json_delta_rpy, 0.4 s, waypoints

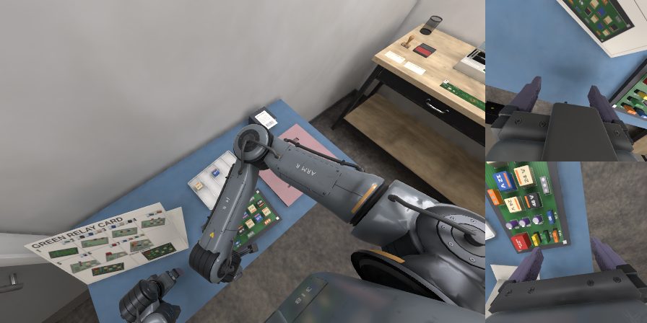R 206 23 990, 1 0 -100, -100 6 -1, 94. L 276 250 960, 0 0 -100, 17 -99 0, 94. Base. Camera 209 -38 1738, 34 -27 -90, -61 -79 0

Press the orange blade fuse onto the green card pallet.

{"done": true}
